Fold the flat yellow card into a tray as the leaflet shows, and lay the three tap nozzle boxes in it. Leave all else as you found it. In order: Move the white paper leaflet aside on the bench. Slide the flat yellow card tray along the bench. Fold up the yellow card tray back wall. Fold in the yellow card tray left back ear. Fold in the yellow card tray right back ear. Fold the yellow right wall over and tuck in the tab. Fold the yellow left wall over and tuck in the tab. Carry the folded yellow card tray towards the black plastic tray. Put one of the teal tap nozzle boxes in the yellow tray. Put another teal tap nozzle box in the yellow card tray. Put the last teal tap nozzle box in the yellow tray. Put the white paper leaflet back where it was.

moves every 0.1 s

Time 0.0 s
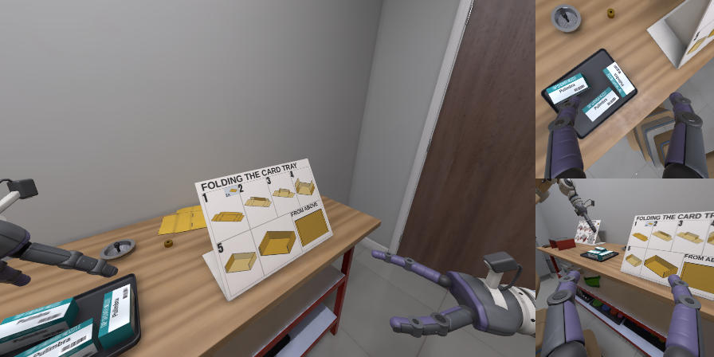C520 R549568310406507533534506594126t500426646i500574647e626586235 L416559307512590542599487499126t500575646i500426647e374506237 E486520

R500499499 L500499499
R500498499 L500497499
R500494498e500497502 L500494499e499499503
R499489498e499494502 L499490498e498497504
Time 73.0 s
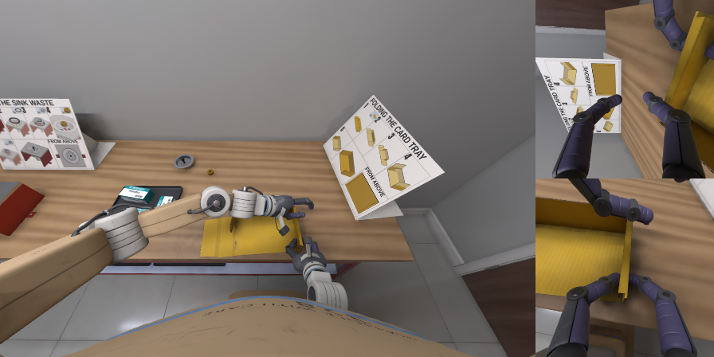C551 R524655308491564576599497514005t500487644i500509645e560604208 L529634326583551522450586488025t500531650i500489647e422588286 E500552

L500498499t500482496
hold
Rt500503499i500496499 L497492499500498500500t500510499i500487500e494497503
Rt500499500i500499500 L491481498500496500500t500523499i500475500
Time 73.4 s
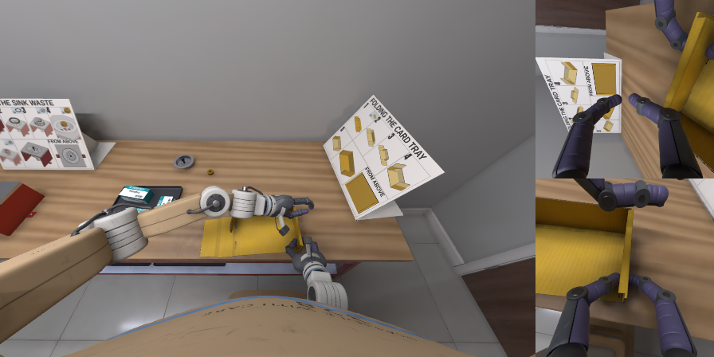C551 R524655308491564576599497514005t500487644i500509645e560604208 L529633326583551523450586487013t500516646i500486647e421587286 E500552

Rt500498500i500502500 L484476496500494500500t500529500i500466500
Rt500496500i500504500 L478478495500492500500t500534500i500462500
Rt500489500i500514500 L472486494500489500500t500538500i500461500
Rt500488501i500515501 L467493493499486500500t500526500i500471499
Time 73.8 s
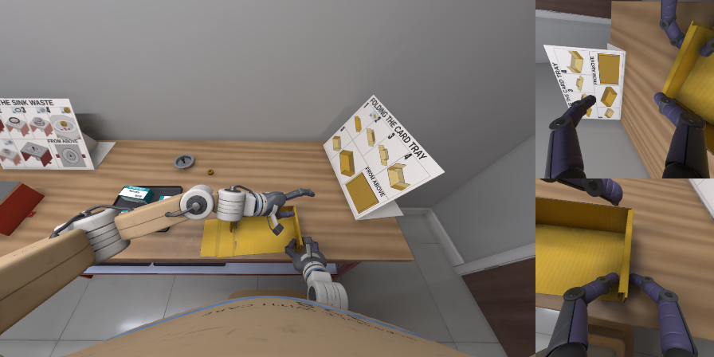C551 R524655308491564576599497514017t500481645i500514646e561604208 L520625325580552532452586481100t500559647i500442648e411588284 E500552

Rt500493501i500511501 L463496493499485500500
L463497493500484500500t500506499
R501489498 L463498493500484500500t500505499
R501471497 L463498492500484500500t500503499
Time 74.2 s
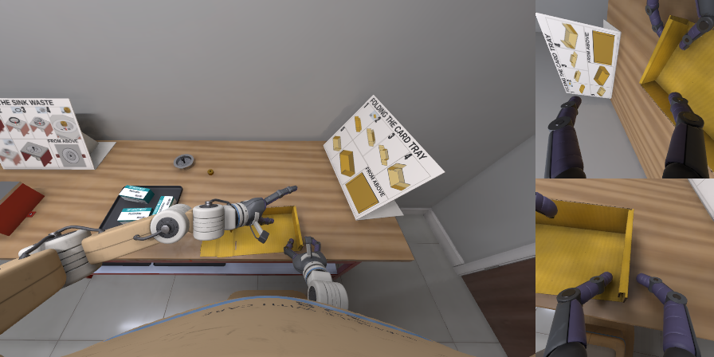C551 R524654308491564576599497514034t500474646i500525647e561604208 L505623323571552548457585470126t500575646i500426647e400591274 E500552

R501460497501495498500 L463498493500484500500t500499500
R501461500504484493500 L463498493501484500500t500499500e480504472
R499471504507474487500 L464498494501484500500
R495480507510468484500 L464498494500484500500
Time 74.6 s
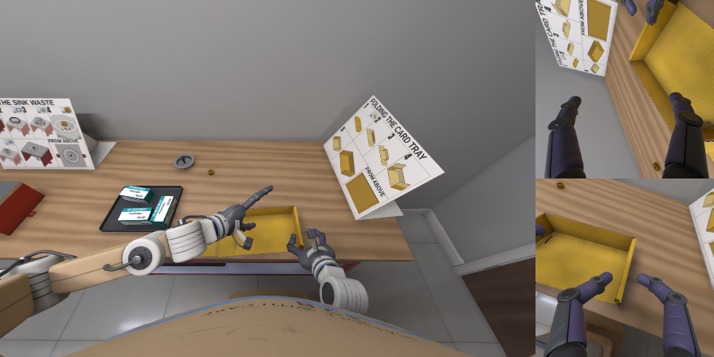C551 R524640308482562576593486533034t500474646i500525647e567604207 L489623321559552562465585462126t500574646i500426647e391593263 E500552

R489490507513467483500e554506526 L464498494500484500500
R483495507516466483500e553503531 L463497494500484501500
R478498506518466483500 L463499494501484501500
R476499505518466484500 L462501495501485501500
